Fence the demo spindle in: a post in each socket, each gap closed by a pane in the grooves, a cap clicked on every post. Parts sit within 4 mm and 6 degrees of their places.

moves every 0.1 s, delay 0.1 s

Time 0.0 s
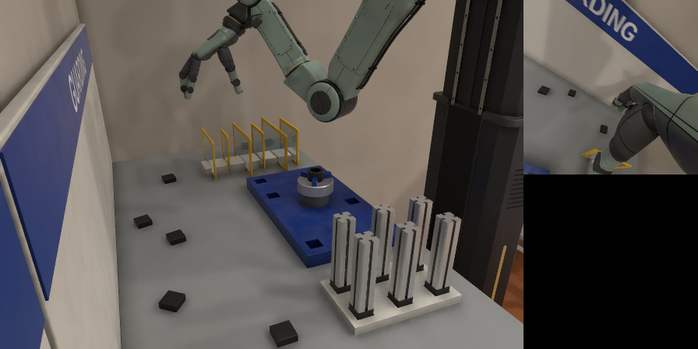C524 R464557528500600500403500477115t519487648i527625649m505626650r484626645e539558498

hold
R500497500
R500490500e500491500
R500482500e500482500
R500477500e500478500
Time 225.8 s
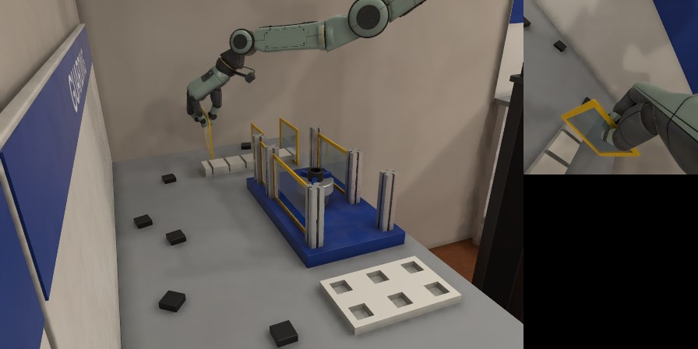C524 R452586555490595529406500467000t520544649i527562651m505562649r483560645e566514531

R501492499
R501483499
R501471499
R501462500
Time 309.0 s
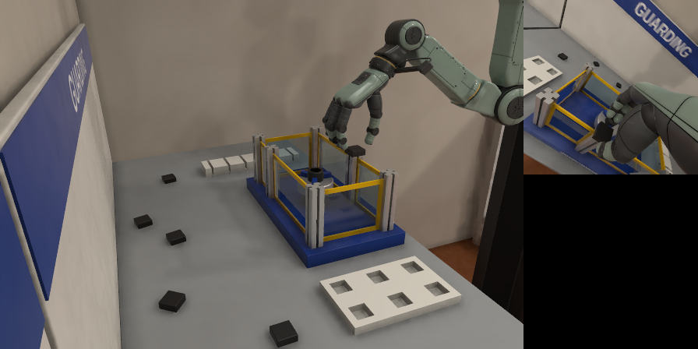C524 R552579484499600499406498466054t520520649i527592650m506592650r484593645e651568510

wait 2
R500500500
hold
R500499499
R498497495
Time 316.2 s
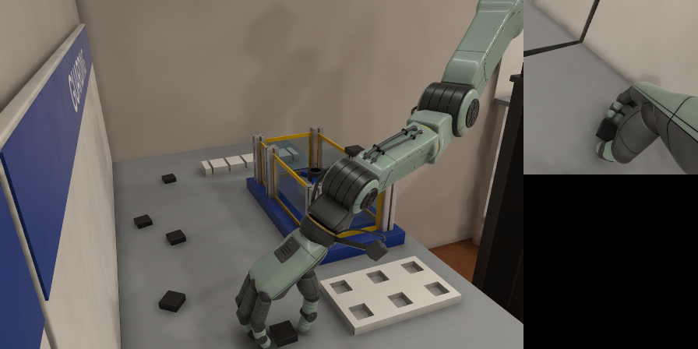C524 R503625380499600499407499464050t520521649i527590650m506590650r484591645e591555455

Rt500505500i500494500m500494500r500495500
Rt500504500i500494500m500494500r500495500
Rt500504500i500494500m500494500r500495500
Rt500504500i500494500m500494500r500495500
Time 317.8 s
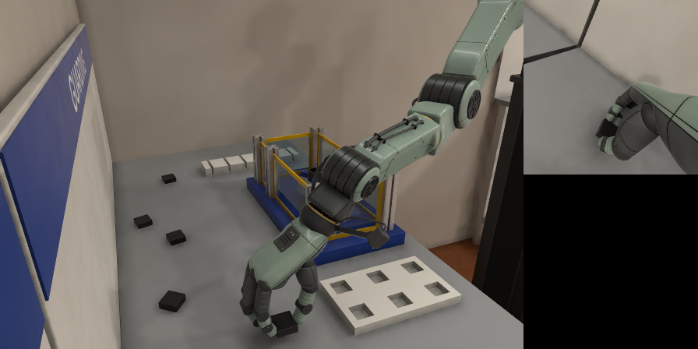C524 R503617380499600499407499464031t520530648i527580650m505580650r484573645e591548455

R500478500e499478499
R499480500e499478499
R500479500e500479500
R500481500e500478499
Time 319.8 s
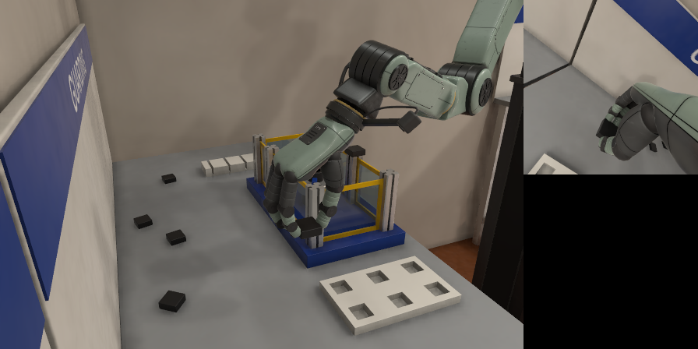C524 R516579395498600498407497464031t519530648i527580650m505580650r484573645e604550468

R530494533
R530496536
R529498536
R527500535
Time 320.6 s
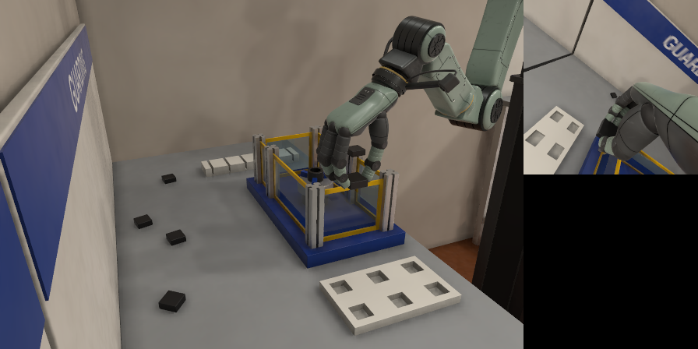C524 R541576426498600499407498464031t519530648i527580650m505580650r484573645e625566491

R530501535501501499500
R529504535
R528507533
R526511530
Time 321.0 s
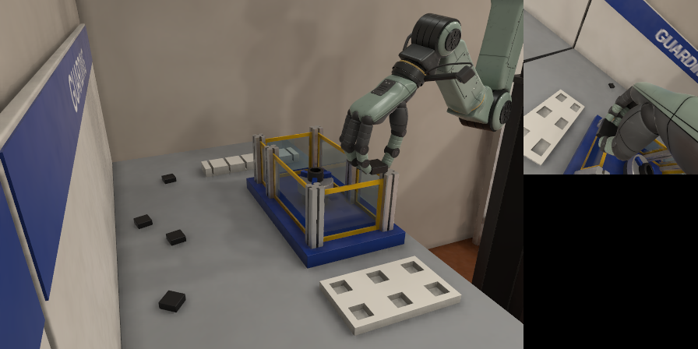C524 R554576441498600499406498465031t519530648i527580650m505580650r484573645e639569503

R521512524
R515511517
R508507509
R503503503
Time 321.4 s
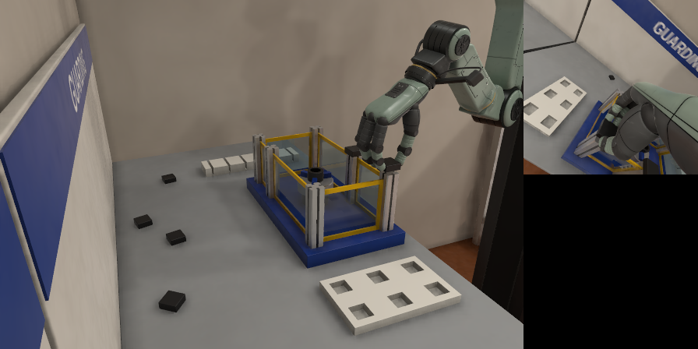C524 R563581451499600499406498465031t519530648i527580650m505580650r484573645e648570511

hold
hold
hold
R500501500
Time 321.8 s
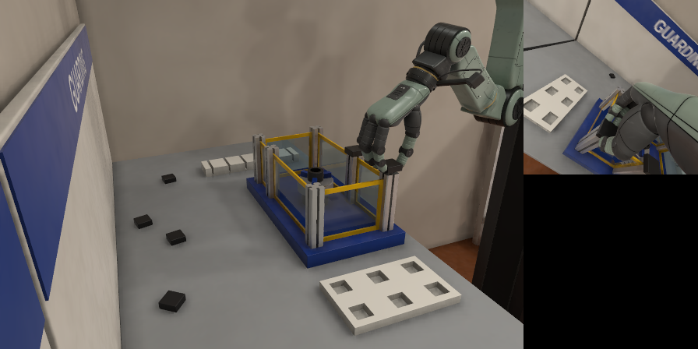C524 R563581451499600499406499465031t519530648i527580650m505580650r484573645e648570511

R500502500
R500503500
R500503500499500500500
R500502500
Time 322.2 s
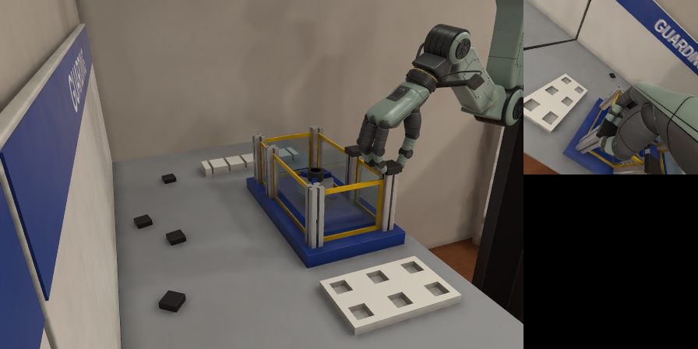C524 R563582451499600499406499465031t519530648i527580650m505580650r484573645e649570511

hold
R500502500
hold
R501502500
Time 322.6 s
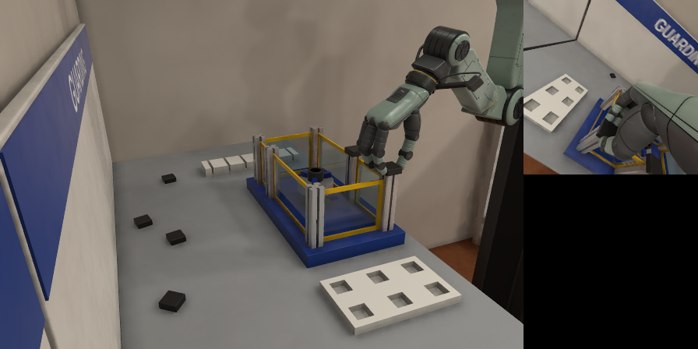C524 R563583451499600499406498465031t519530648i527580650m505580650r484573645e649570512

hold
R500502501
hold
R500501500
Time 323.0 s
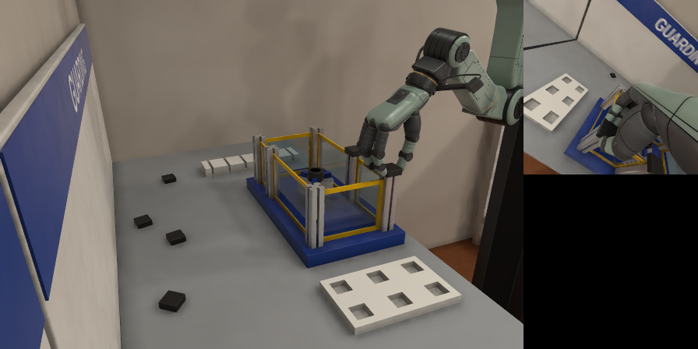C524 R563584451499600499406498465031t519530648i527580650m505580650r484573645e650569512

R500501499
R500502499i500484495m500492498
R500502500
R500502500
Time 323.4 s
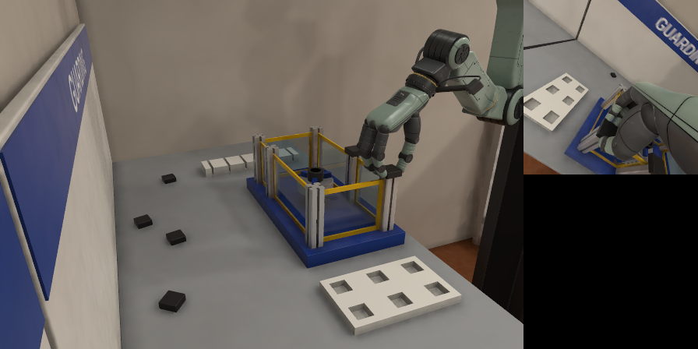C524 R563585451499600499406498465031t519530648i527580650m505580650r484573645e650569512

R500502500
R500502500
R500502500
R500502500
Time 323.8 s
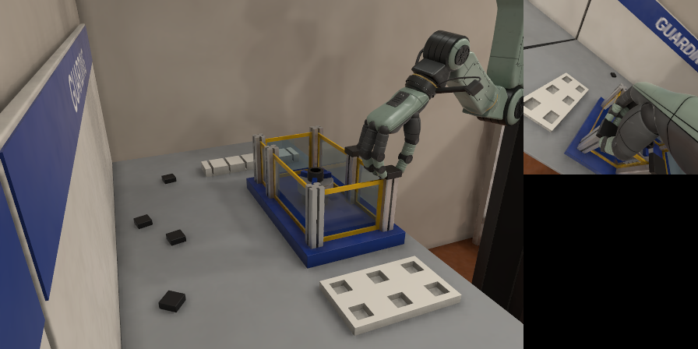C524 R563585451499600498406498465031t519530648i527580650m505580650r484573645e650569512

R500503500
hold
R500504500
hold
R500500500500500500500
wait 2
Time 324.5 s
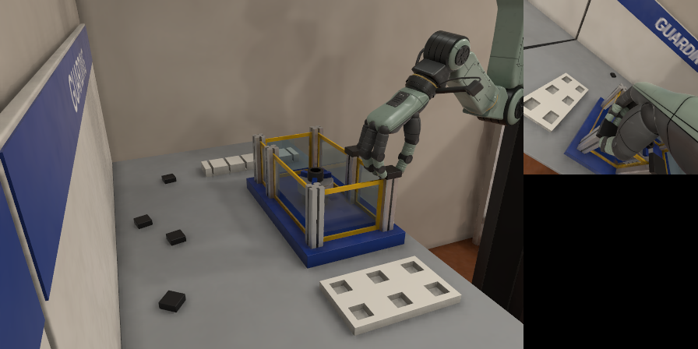C524 R563585451498600498406498465031t519530648i527579650m505580650r484573645e651569513

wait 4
R500499500
hold
R500498500
hold
hold
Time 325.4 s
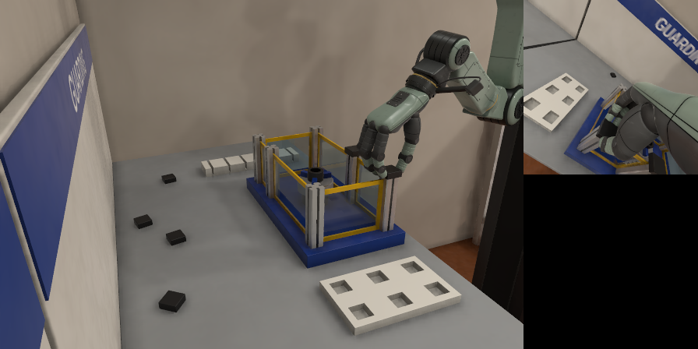C524 R563585451498600498406498465031t519530648i527579650m505580650r484573645e651569512

hold
Rt503524494m501491497
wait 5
R500501500
hold
R500502500
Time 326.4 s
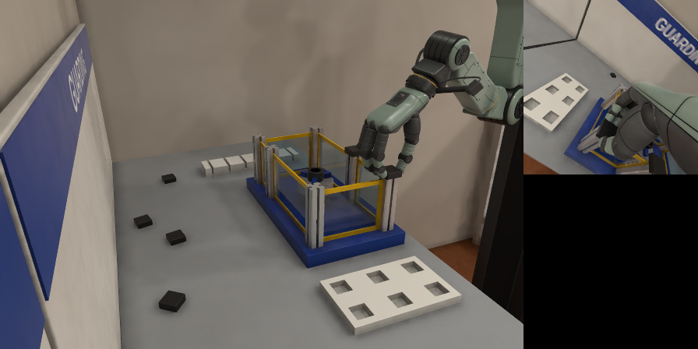C524 R563585451498600498406498465031t519530648i527579650m506580650r484573645e651569512

hold
R501502500
hold
hold
R500500500
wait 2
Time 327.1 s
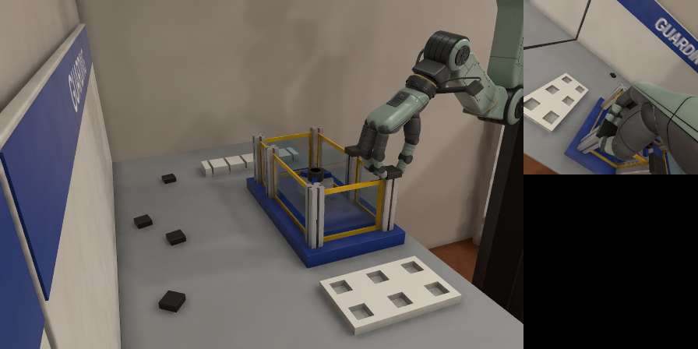C524 R563585451498600498406498465031t519530648i527579650m506580650r484573645e651569512

hold
Rt502515497i499491498m500495499
Rt500503500i500498500m500499500
Rt500499500i500501500m500501500r500501500
hold
Rt500500499i500501500m500501500r500502500
Rt500499500i500501500m500501500r500502500
Rt500496500i500504500m500504500r500505500
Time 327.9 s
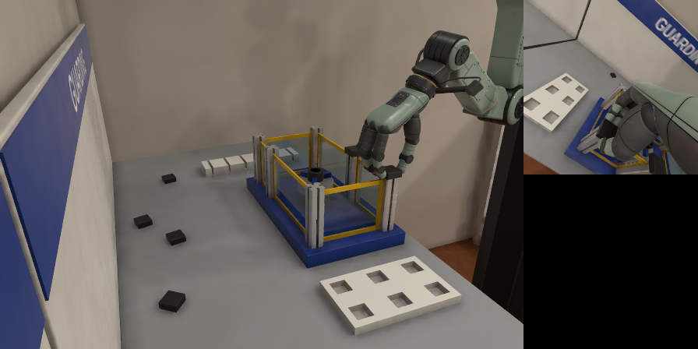C524 R563585451498600498406498465036t519527648i527582650m506582651r484575645e651569512

Rt500493500i500509499m500509499r500511500
Rt500492500i500510500m500510499r500515500
Rt500496500i500507500r500512500
Rr500508500
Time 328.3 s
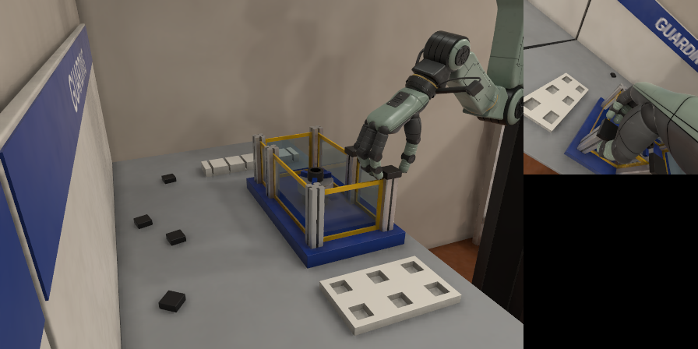C524 R563585451498600498406498465053t519520649i527592650m506592650r484590645e651569513

Rr500503500
hold
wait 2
R500498500
R500495500
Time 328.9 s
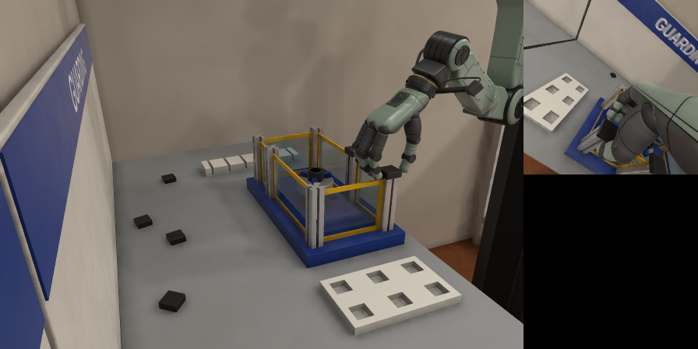C524 R563585451498600498406498465053t519520649i527592650m506593650r484592645e651569512

R500490500
R500486500
R500484500
R500483500
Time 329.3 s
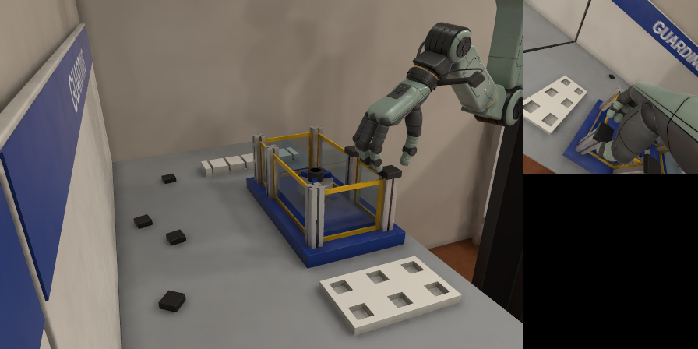C524 R563579451498600498406498465053t519520649i527592650m506593650r484592645e648570510

R500486500
R500491500
R500496500
hold
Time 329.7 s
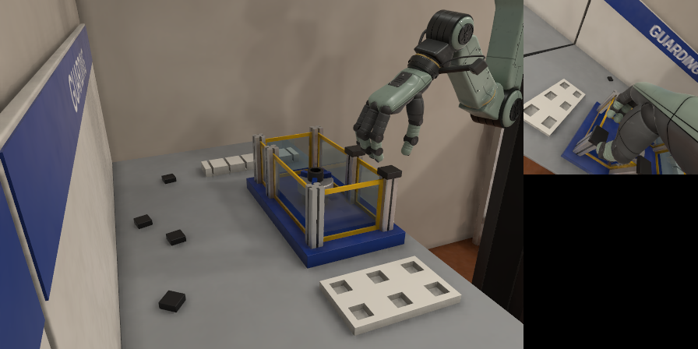C524 R563575451498600498406498465053t519520649i527592650m506593650r484592645e645570508

hold
B501500500
B507500500
R500500500 B519500500
B532500500
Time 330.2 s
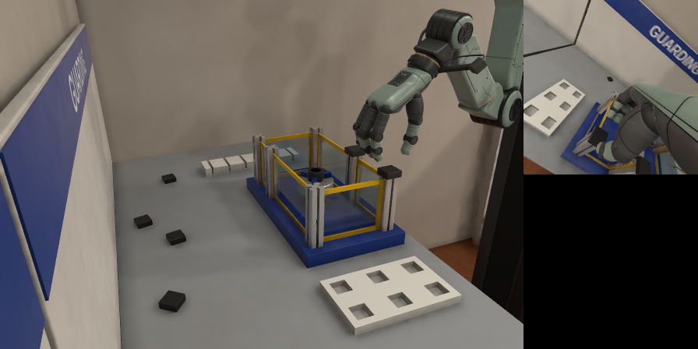C524 R562574450498600498406497465053t519520649i527592650m506593650r484592645e642570508

B542500500
B548500500
B551500500
B549500501
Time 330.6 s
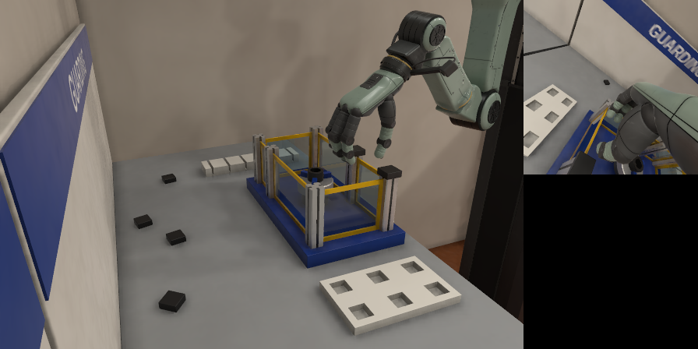C524 R542575446498600498406498465053t519520649i527592650m506593650r484592645e622570503

B543500501
B534500500
B522500500
B509500500
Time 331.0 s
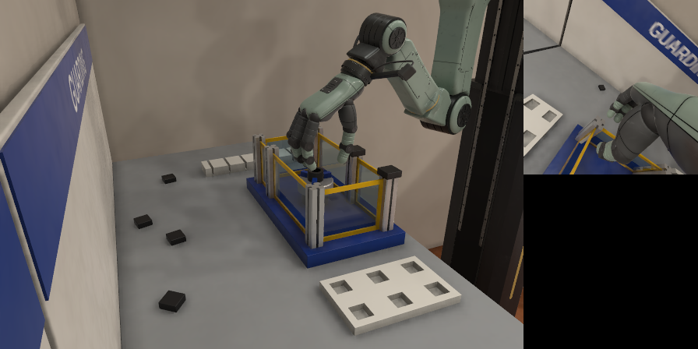C524 R525575441499600498406498465053t519520649i527592650m506593650r484592645e607570499

hold
hold
hold
hold
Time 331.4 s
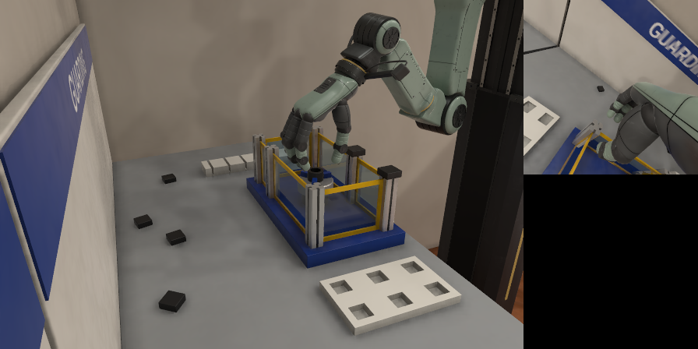C524 R525574441498600498406498465053t519520649i527592650m506593650r484592645e607570499

hold
hold
hold
R495499497
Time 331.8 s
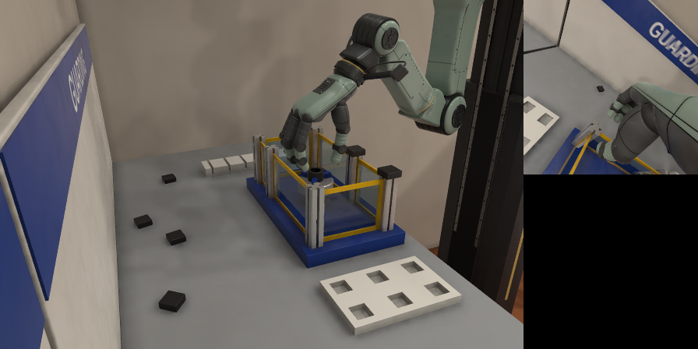C524 R525575441498600498406498465053t519520649i527592650m506593650r484592645e607570499

R486500492500501500500
R475501486500505500500
R468501482500509500500
R464500480500512500500
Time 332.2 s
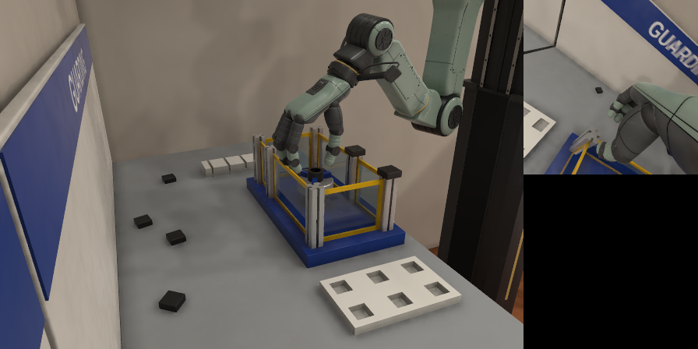C524 R517575437498600498405498470053t519520649i527592650m506593650r484592645e598569492

R462500479500513500500
R461501478500514500500
R460501477500514501500
R460501477500514501500
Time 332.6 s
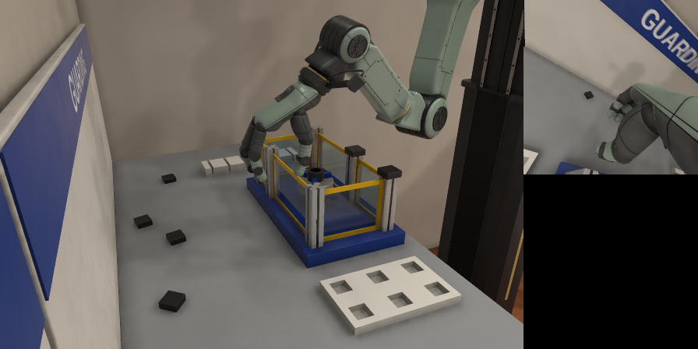C524 R500575427499600499401499490053t519520649i527592650m506593650r484592645e584564480

R461500477500515501500
R462500477500515501500
R461500477500514501500
R460500478500514501500
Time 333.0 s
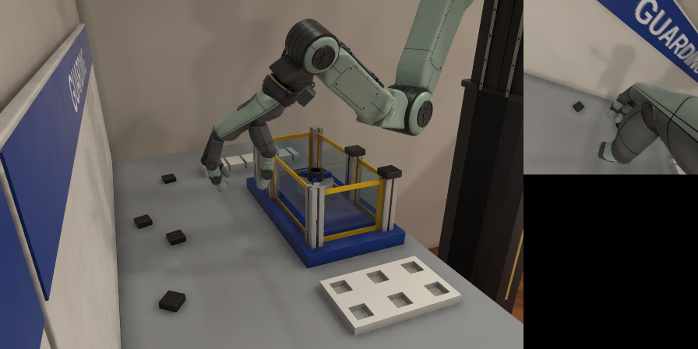C524 R482576417499600500401499512053t519520649i527592650m506593650r484592645e569556467

R460501479500514501500
R464508480500511501500
R468517481500508501500
R472527484
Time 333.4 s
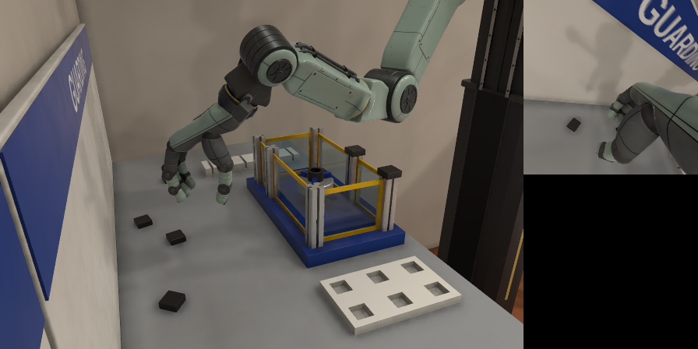C524 R466578408500600501405500530053t519520649i527592650m506593650r484592645e557544456

R476534487
R481535489
R483532490
R487525492
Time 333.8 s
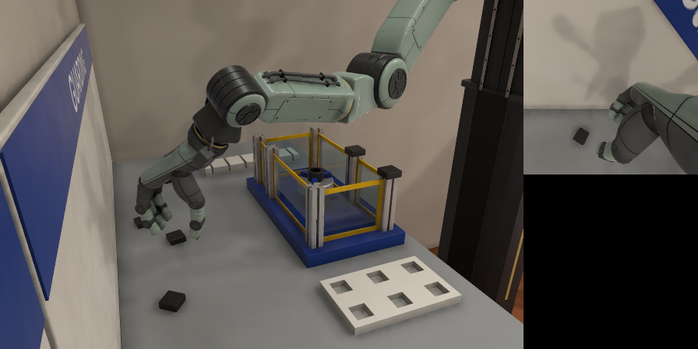C524 R456591403500600501405500532053t519520649i527592650m506593650r484592645e552538452

R491518494
R495510497
hold
hold
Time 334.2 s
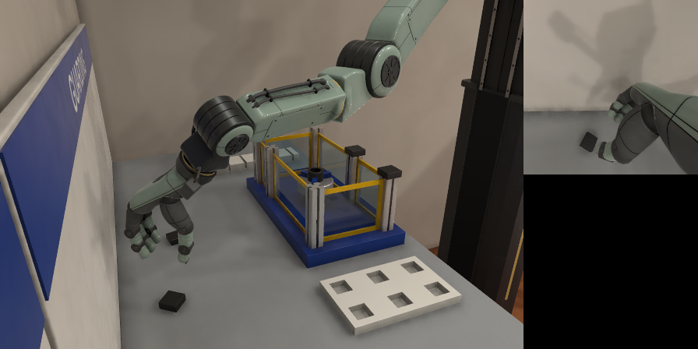C524 R452599400499600501405499532053t519520649i527592650m506593650r484592645e548532449

hold
R500504500e500504500
R500511500500501500500e500511500
R500519500e500518500
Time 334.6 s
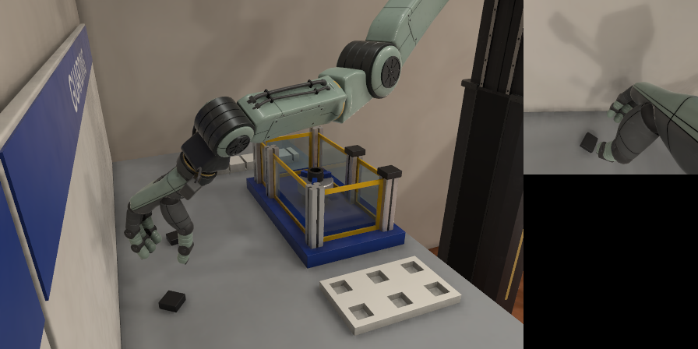C524 R452600400499600501405499532053t519520649i527592650m506593650r484592645e548533450

R500524499e500521500
R500526500e500521500
R500524500e500521500
R500522500e500522500
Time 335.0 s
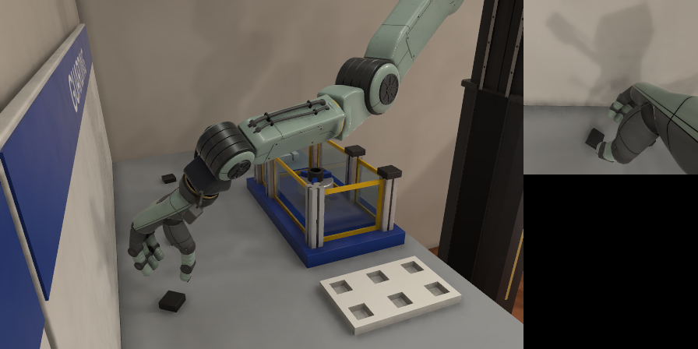C524 R452611400499600501406499533053t519520649i527592650m506593650r484592645e548544449

R500518500e501523501
R500512500e502520501
Re501509501
hold
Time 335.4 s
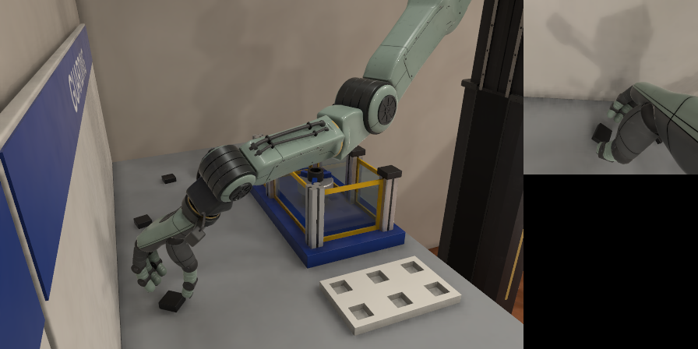C524 R452618400499600501406499533053t519520649i527592650m506593650r484592645e548551449

hold
hold
R500500500
R500502500
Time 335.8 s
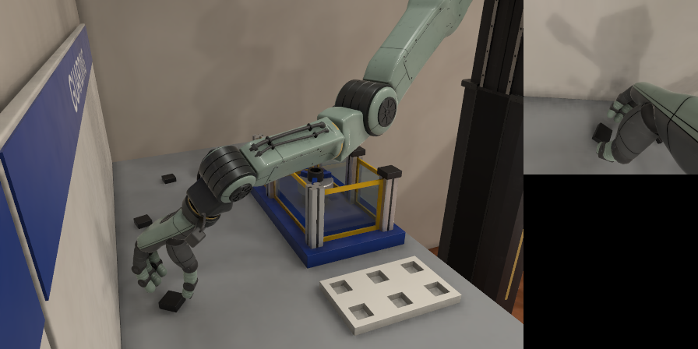C524 R452618400499600501406499533053t519520649i527592650m506593650r484592645e548551449

R500505501
R500509502
R500511503
R499510502
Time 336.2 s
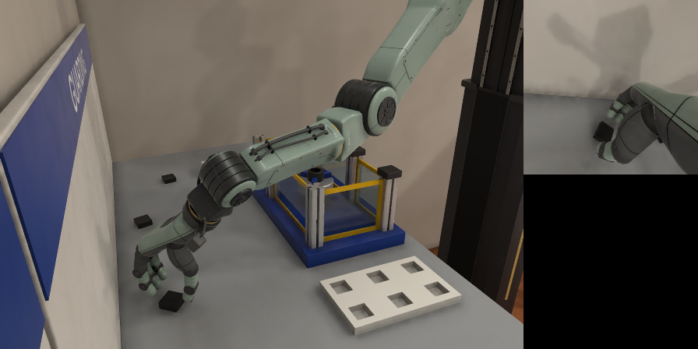C524 R452621401499600501406499533053t519520649i527592650m506593650r484592645e548551449

R499508501
R500506500
R500504500
R500502500
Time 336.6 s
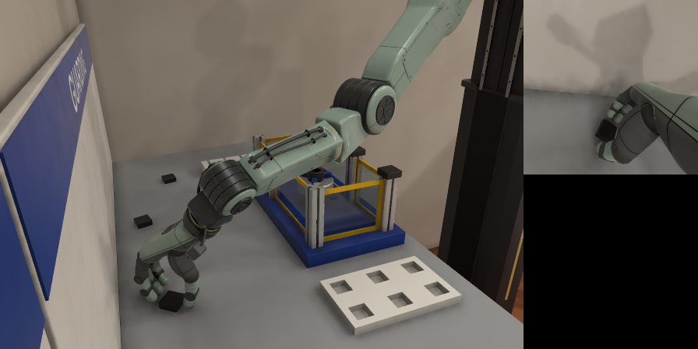C524 R452624401499600501406499533053t519520649i527592650m506593650r484592645e547550449

R500502500
R500502500500499500500
hold
hold
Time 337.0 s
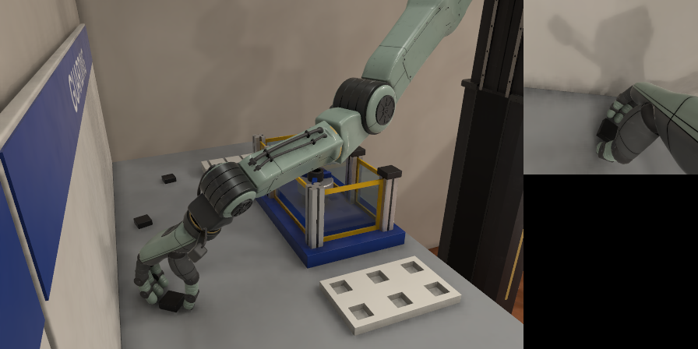C524 R452625401499600501405499532053t519520649i527592650m506593650r484592645e547550449

Rt500503500i500497500m500498500r500497500
Rt500505500i500495500m500495500r500495500
Rt500505500i500495500
Rt500504500i500495500m500495500r500495500
Rt500504500i500495500m500495500r500495500
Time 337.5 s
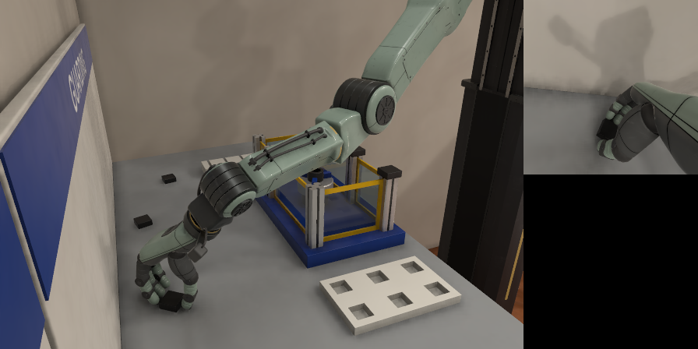C524 R452625401499600501405499532043t519525649i527587650m506587650r484587645e547551449

Rt500504500i500495500r500495500
Rt500504500i500495500m500495500r500495500
Rt500504500i500495500m500496500r500495500
Rt500499500i500499500m500495500r500495500
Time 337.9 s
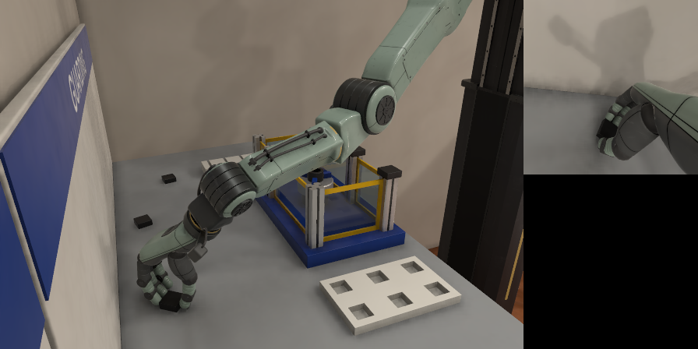C524 R452625401499600501405499532035t519528649i527581650m506582650r484581645e547551449

Rt500502500i500498500m499500500r500495500
Rt501513497i500493498m500498499r500497500
Rt502523494i500488497m500496498
Rt502526493i500486496m500494498
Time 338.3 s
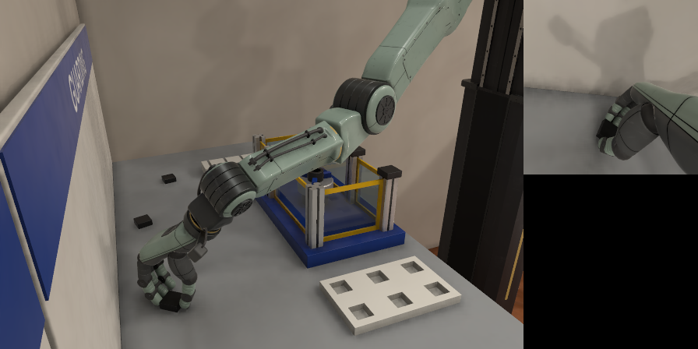C524 R452625401499600501405499532033t519529649i527581650m505582650r484576645e547551449

Ri499485496m500493498
Rt502524493i499484495m500492497r500499500
Rt503524493
hold
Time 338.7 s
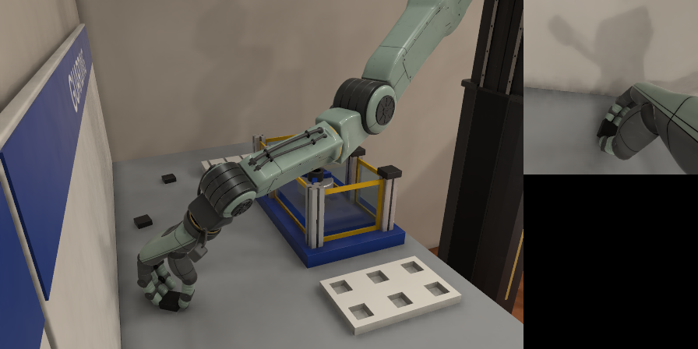C524 R452625401499600501405499532031t519531648i527580650m505581649r484576645e547551449

R500498500
R500493500e500493500
R500486500e500484499
R500479500e501480500
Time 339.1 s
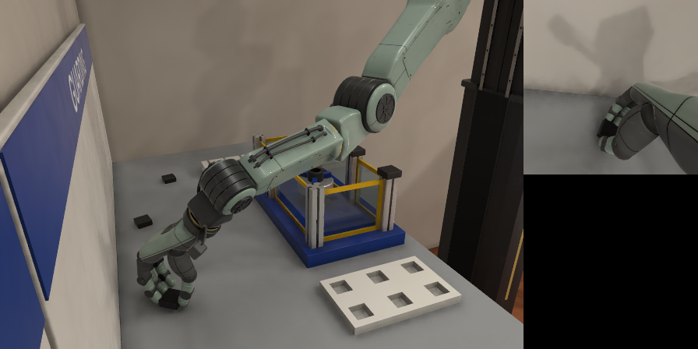C524 R452623401499600501405499532031t519531648i527580650m505581649r484575645e547550449

R501474500e502482501
R501475500e501482501
R500480500e500480500
R500482500e500480500
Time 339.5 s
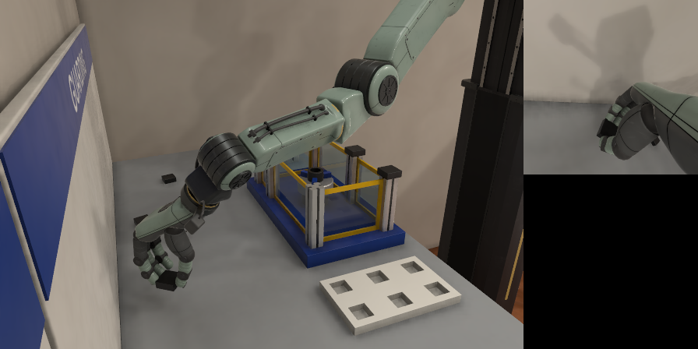C524 R452611401499600501405499532031t519531648i527580650m505581649r484575645e547539449

R500481500e500480500
R500480500e500480500
R500482500e500480500
R500487500e499479499
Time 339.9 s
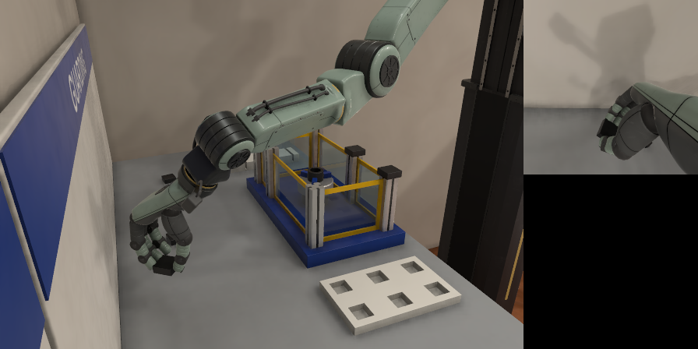C524 R452604401499600501405499532031t519531648i527580650m505581649r484575645e547532449

R500494500e499486499
Re500495500
hold
hold
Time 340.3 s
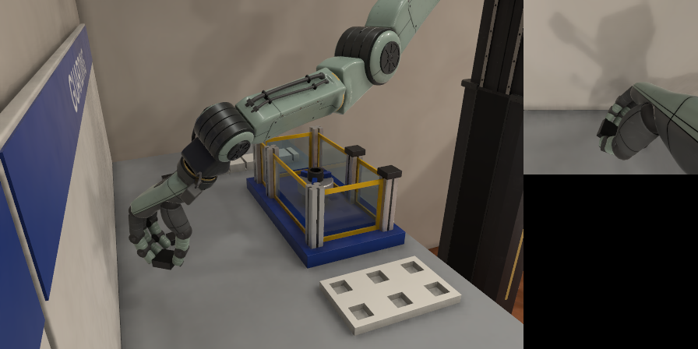C524 R452601401499600501405499532031t519531648i527580650m505581649r484575645e547526449

hold
R504494503
R509488505
R514482507500499500500
R516476508500498500500
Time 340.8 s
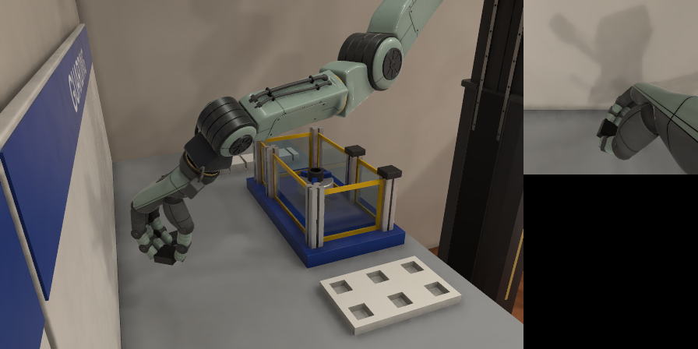C524 R454598402499600500405499532031t519531648i527580650m505581649r484575645e552533453

R519473509500497500500
R522470509
R523469510501498499500
R526470512501496499500
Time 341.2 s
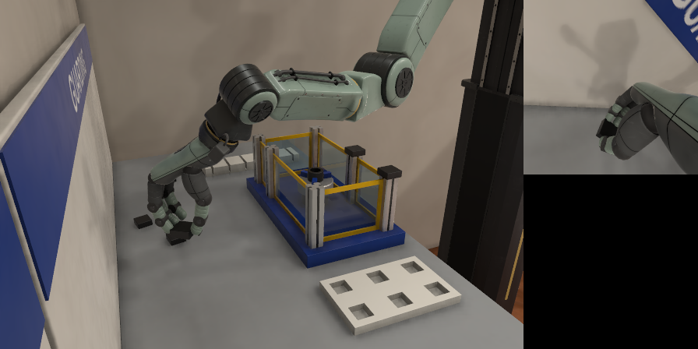C524 R463585406498600500404498529031t519531648i527580650m505581649r484575645e560542458

R531475515501493499500
R536484518500490499500
R539494520500486499500
R541500521501484499500
